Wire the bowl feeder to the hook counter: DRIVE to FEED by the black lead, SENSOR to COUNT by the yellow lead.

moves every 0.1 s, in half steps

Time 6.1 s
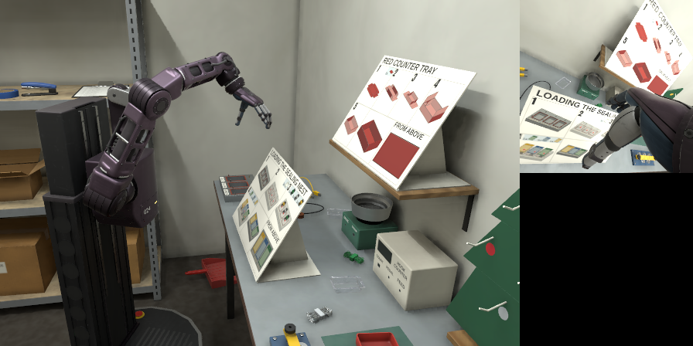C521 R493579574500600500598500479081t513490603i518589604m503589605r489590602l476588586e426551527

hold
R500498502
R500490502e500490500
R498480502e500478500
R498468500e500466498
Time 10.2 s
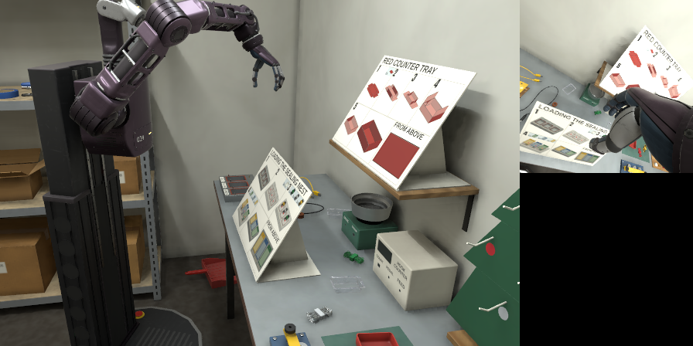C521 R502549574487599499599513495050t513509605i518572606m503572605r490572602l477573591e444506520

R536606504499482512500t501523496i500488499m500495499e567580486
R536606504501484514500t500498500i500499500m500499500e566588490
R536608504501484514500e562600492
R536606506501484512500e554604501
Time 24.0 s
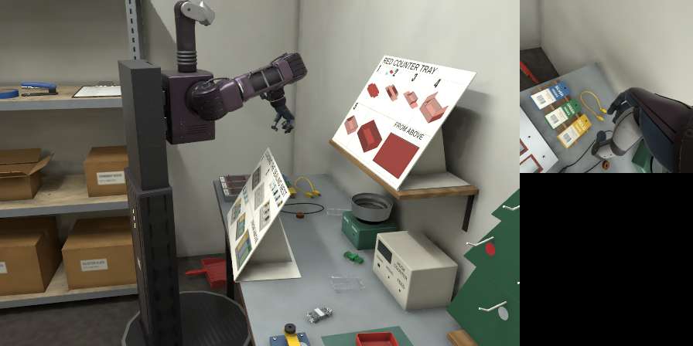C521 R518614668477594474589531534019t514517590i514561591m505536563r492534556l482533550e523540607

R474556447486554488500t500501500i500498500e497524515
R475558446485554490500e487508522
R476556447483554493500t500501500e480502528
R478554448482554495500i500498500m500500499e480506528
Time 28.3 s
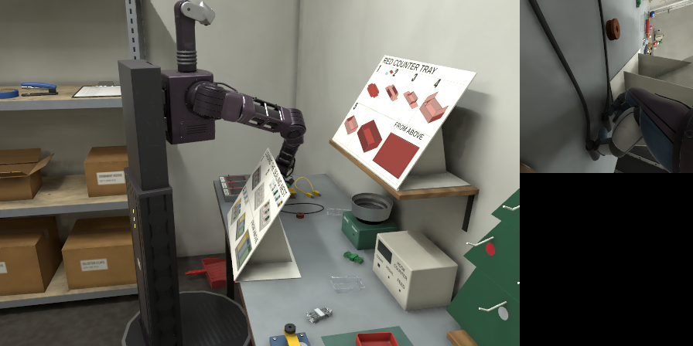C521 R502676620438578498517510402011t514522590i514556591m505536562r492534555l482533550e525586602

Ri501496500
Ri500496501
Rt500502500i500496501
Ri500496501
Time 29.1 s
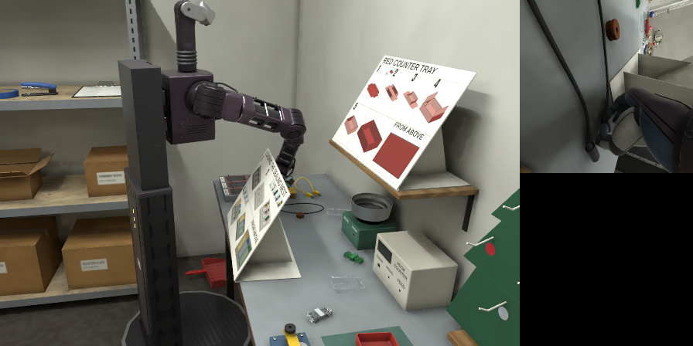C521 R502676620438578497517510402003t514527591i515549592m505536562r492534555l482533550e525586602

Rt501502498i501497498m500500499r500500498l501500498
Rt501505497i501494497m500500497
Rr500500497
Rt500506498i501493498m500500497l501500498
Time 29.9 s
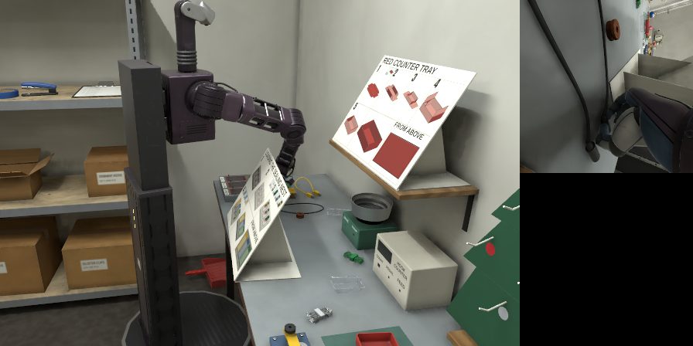C521 R502676620438578497517510402002t514528590i515548591m505537556r492533551l482533546e525586602

Rt502514493i503487492m500500498r500500498l500500498
Rt502517491i503485490m500501498r500501498
R498500503i503484490l500501498
Rr500501499
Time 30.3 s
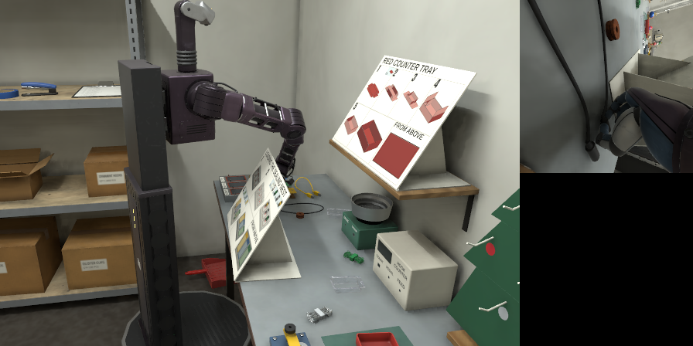C521 R502676620438578497517510402002t514528590i516549592m505537554r492534549l482534544e525586602

R499500502i503484490m500500499r500501499
Rl500501499
hold
Rt503517490r499501499
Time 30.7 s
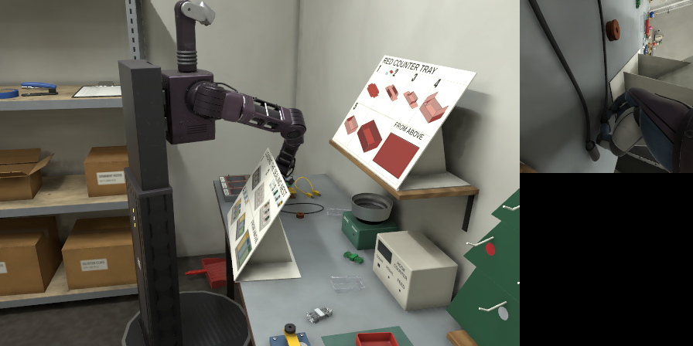C521 R502676621438578498517510402002t514528590i515549592m505537553r492535548l482535543e525586602

hold
hold
R497492500
R497482500
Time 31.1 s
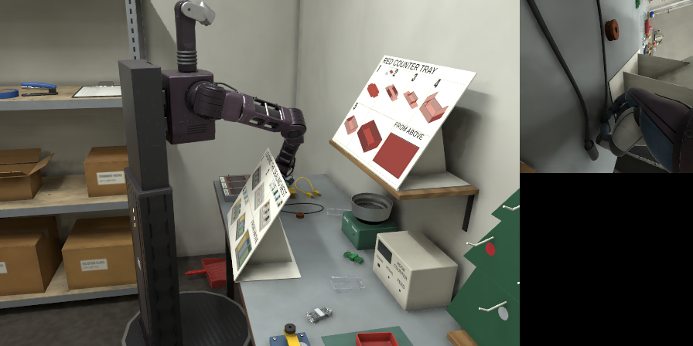C521 R502675621438578498517510402002t514528590i515549592m505537553r491536547l482535543e525586602

R499468502500498500500t503515492i503485491
R500458503501496498500t502510495i502490494m500501499r500501499
R504446505502486497500t502508496i502492495e511446508
R507438507503476495500
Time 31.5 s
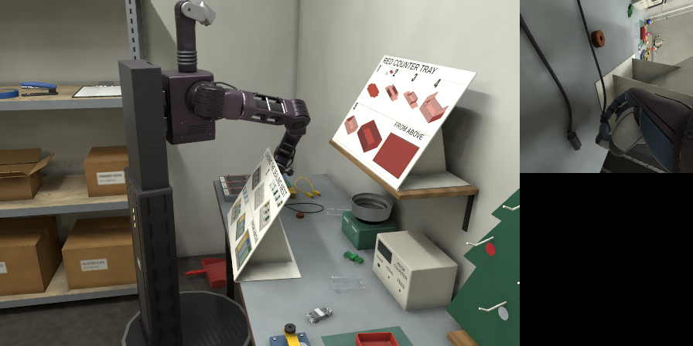C521 R503665621440579495524512404003t515528590i517548592m505538552r491536547l482535543e527578602

R514432512506464492500
R518428515508454489500m500500501
R520432517508450489500i500491495
R520432517508448489500t501510495i500490494
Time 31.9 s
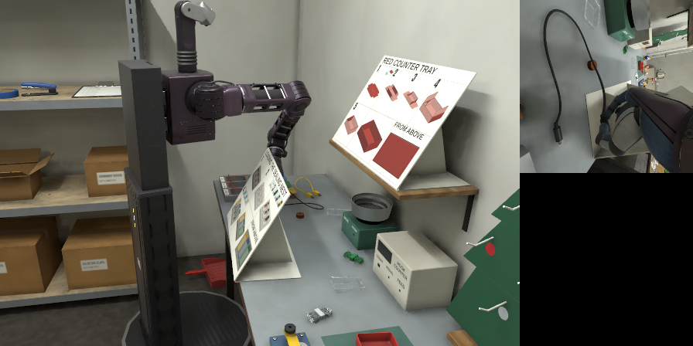C521 R507653624448584483550514414003t515528590i517548592m505538553r491536547l482535543e527563606

R521438515509446491500t502512494i501488493
R522442513507446493500t502514493i503487492
R525452513508446496500t502516491i503486490
R529456511507446497500t502517490i503484489
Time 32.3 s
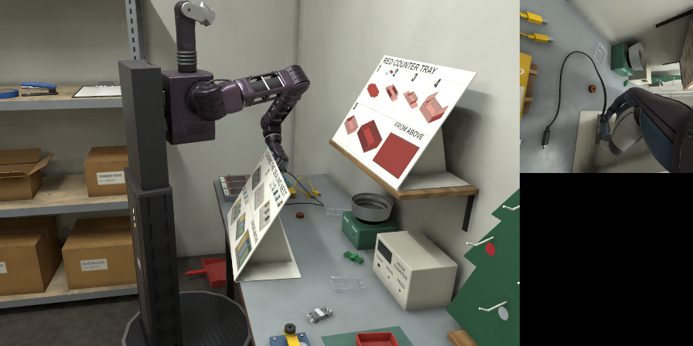C521 R513640627463588470582515445003t515528591i516548592m505538553r491536547l482535542e526551608

R529460511504446501500
R529462511504446501500
R526464511504446501500e491448491
R526464508506446499500e490446490
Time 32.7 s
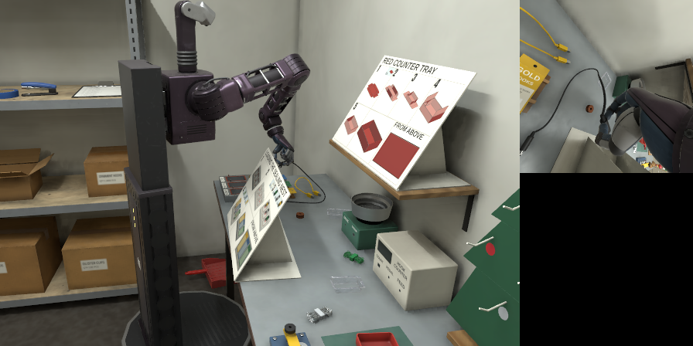C521 R519633629474589462595517476003t515528591i516548592m505538553r491536547l482535542e525542606

R528462510504446501500e493450483
R528464510504446501500
R529464508504446501500
R527466507504446501500e513474453
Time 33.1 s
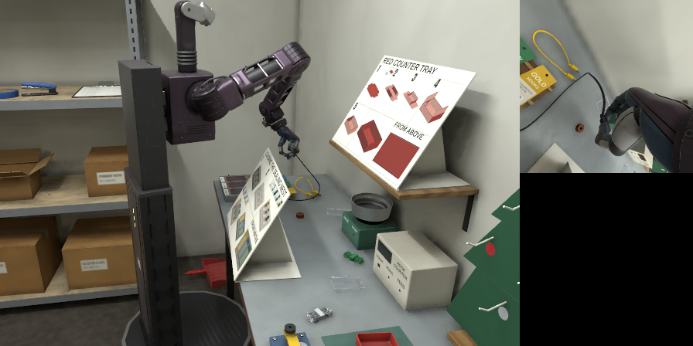C521 R526625630492590457596518520003t515528591i516548592m505538553r491536547l482535542e524532600

R525472506504446501500e514478452
R524478504504446498500e520490448
R522486501502446497500e524504446
R521492498501446496500e520504448
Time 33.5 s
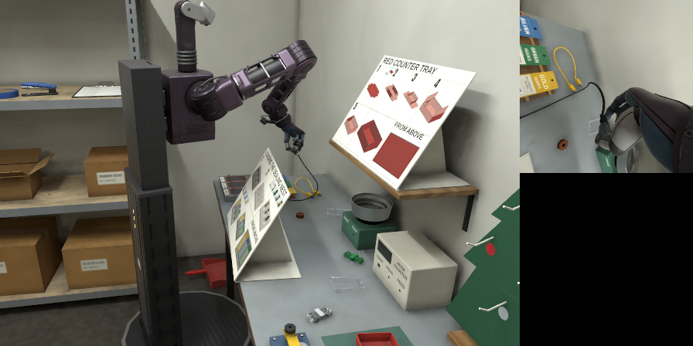C521 R531621631510591460582516556003t515528591i516548592m505538553r491536547l482535542e528530590

R522500493501446496500e517504448
R520502492499446494500e524518438
R519504491499446494500e529534427
R520504489499446494500e526540421
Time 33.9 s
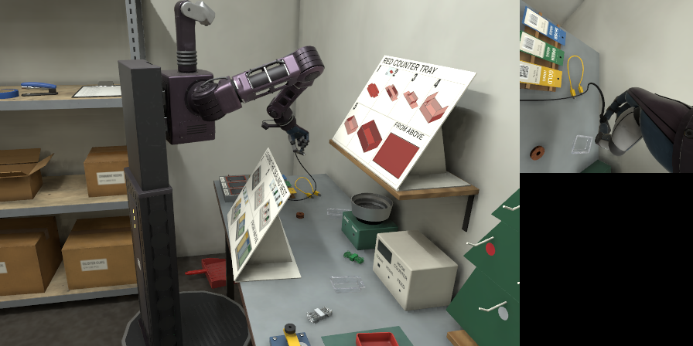C521 R536621629528590466555514582003t515528591i516548592m505538553r491536547l482535542e532534578

R520504489499446494500e521542417
R521502491499446494500e515540415
R521504491499446494500e510540416
R522506486499446494500e503540419
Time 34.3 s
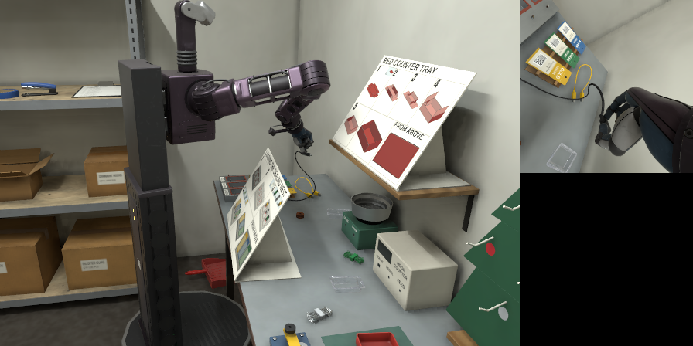C521 R540622627540589477525513596003t515528591i516548592m505538553r491536547l482535542e536542561

R523514474500452493500e498548408
R523524457502458490500e491556405
R520536436505466489500e478572389
R519546421506472487500e464574377
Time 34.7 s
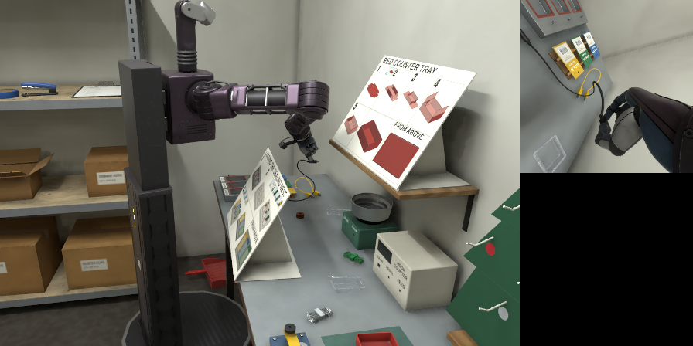C521 R546628617551586494493511599003t515528591i516548592m505538553r491536547l482535542e534553541

R518550415508478486500e454562387
R516546421508482486500
R511536442506486492500t502515492i503486491e458534434
R508522464503492495500t501510495i501490494m500500499
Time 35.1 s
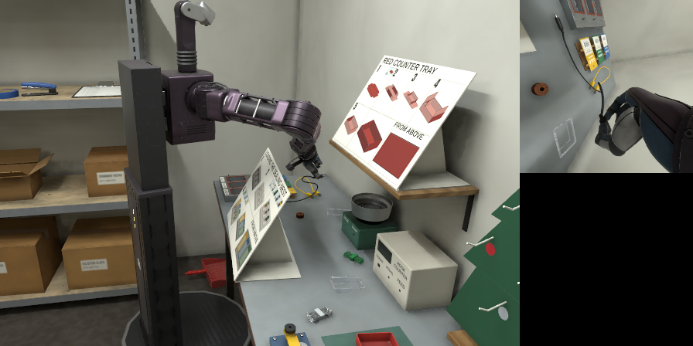C521 R550637603558581505482507598003t515528591i515548592m505538553r491536547l482535542e525563522

R504510483t501508496i501492495
hold
R499500502500500500500
hold
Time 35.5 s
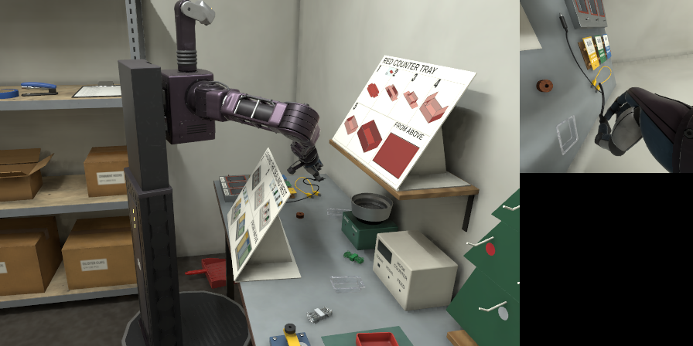C521 R550637601559581506481507598003t515528591i515548592m505538552r491536547l482535542e523565520

hold
B500499501
B497493507
B491481519
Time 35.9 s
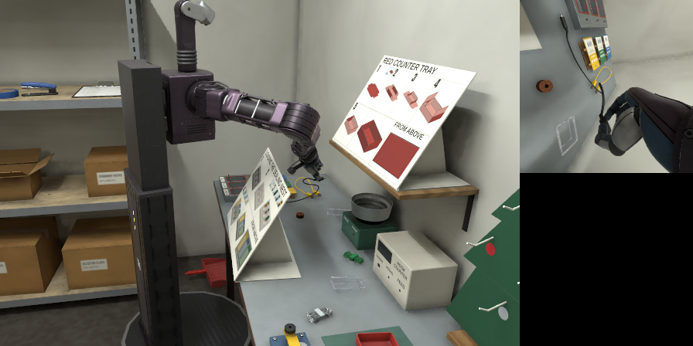C521 R550637602559581506480507598003t516528591i515548592m505538552r491536547l482535542e524565520

B485467533
B481455544
B478448550
B478448551
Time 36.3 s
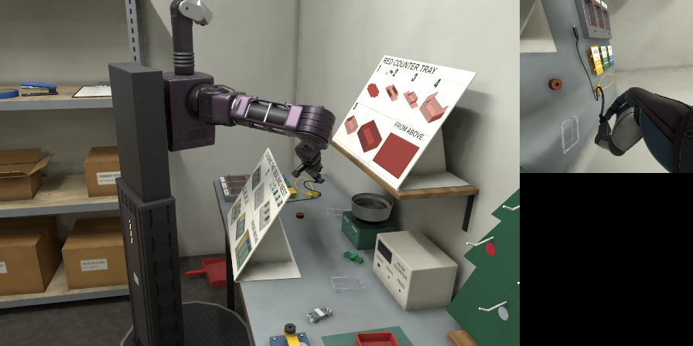C521 R550637596557581514468507594003t516528591i515548592m505538552r491536547l482535542e533565513

B479451549
B483459541
B487471529
B493485515
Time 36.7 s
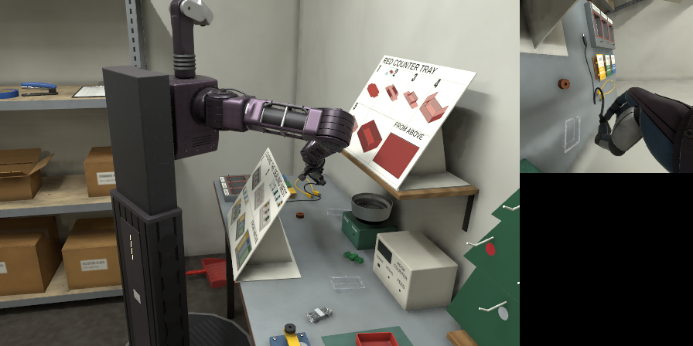C521 R551637592556581520458506591003t516528591i515548592m505538552r491536547l482535542e544565508

hold
hold
hold
hold
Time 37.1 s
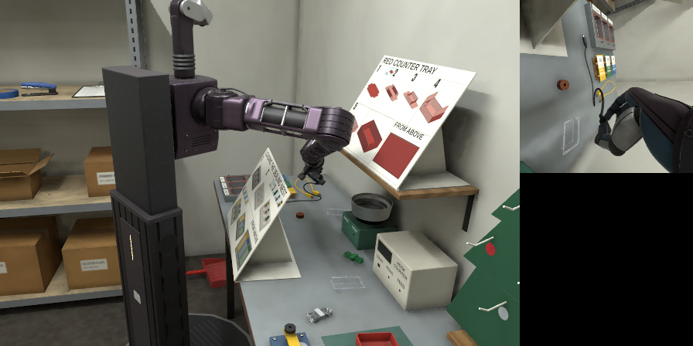C521 R550637593556581520457507590003t516528591i515548592m505538552r491536547l482535542e544565508

hold
hold
hold
R499510493500504500500t499508496m500500501
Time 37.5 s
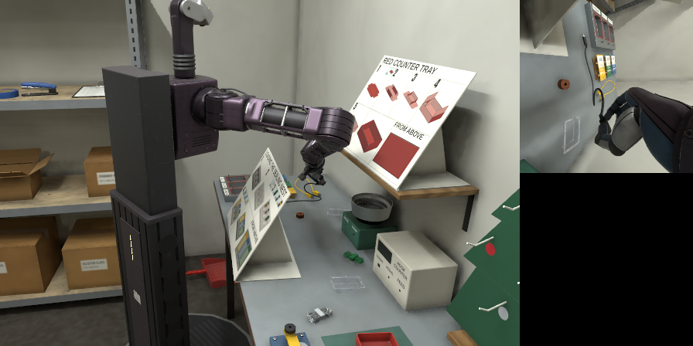C521 R550638593556581520458507590003t516528591i515548592m505538552r491536547l482535542e544565507

R502522480500508500500
R506542461500514500500
R508560448500518500500
R509574437500522500500
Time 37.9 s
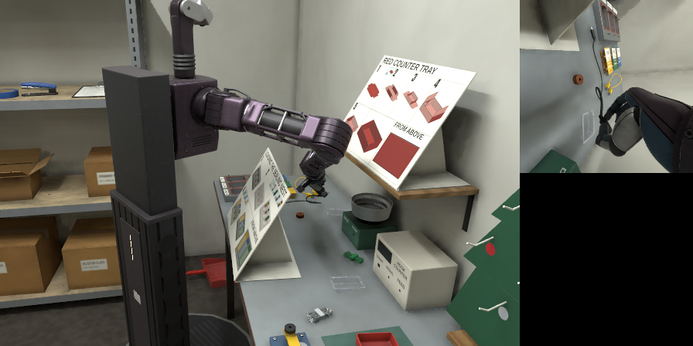C521 R552648584557581514468507594003t514528591i515548592m505538553r491536547l482535542e542570503

R511576436499524498500
R514562446499522498500
R520544465500516500500
R518524484500508500500t501509496
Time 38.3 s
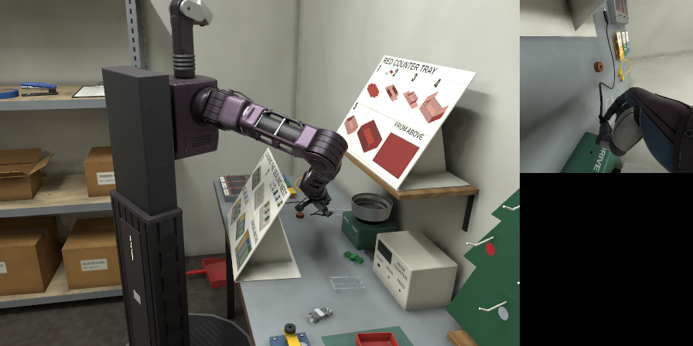C521 R556659574558581506481507598003t514528591i515548592m505538553r491536547l482535542e538577499

R516510497t501508496
hold
hold
hold
R503508497500502503500
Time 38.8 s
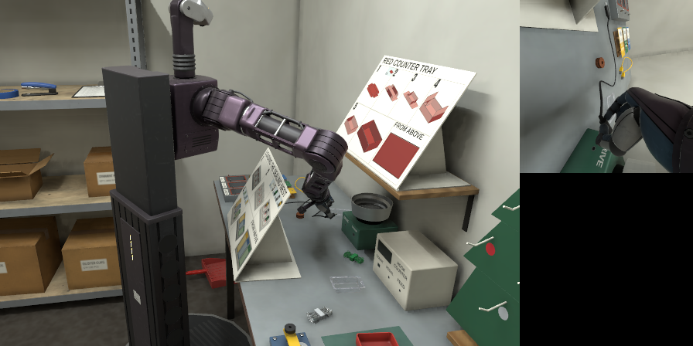C521 R557660574559581505481507598003t514528591i515548592m505538553r491536547l482535542e538577499

R509518489500504506500
R517528483499504508500
R521532482499504508500
R524528488498504507500
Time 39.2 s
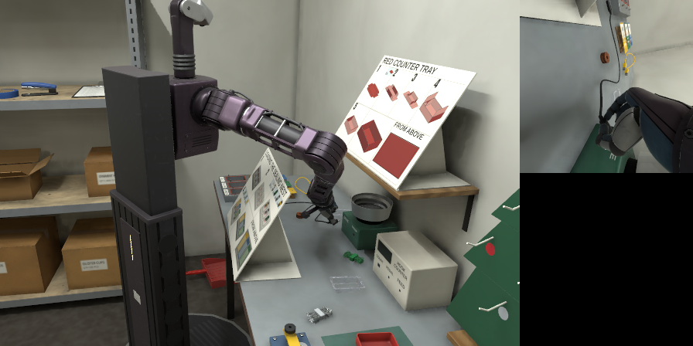C521 R561665571555584504483506598003t514528591i515548592m505538553r491536547l482535542e538579499

R522518495498502504500
R516508500
R508502501
R503498500
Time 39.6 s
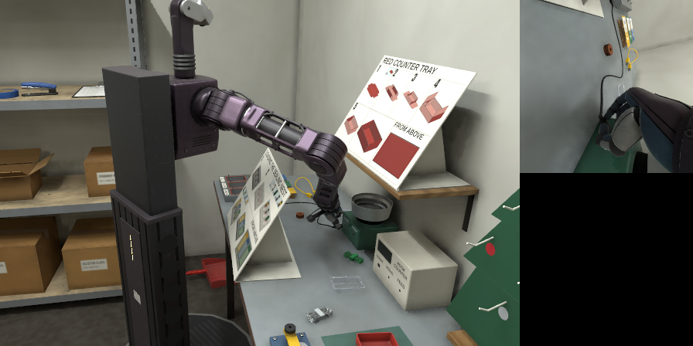C521 R564668570553585503484507599003t514528591i515548592m505538553r491536547l482535542e539580501

hold
hold
hold
R503500503
R504498505
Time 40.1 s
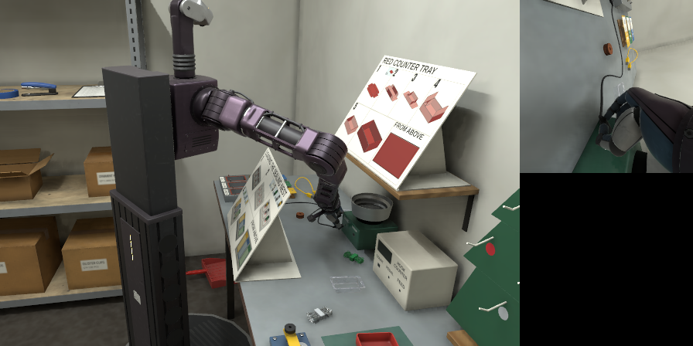C521 R564668570553585503484507599003t514528591i515548592m505538553r491536547l482535542e539580501

R505498503500500494500
R507496502502500487500
R507496502503498482500t501510495i502491495
R508494503505498478500t501512494i502489494
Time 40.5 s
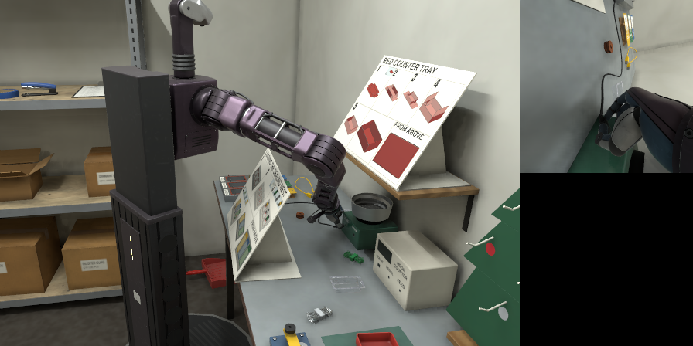C521 R565667570559581504484507598003t515527591i515548592m505538553r491536547l482535542e538581500

R511494504504500483500t501514493i503488493
R511496504t500515492i501487491
R508496503500500497500t501517491i501486490
Rt500517490i503485490
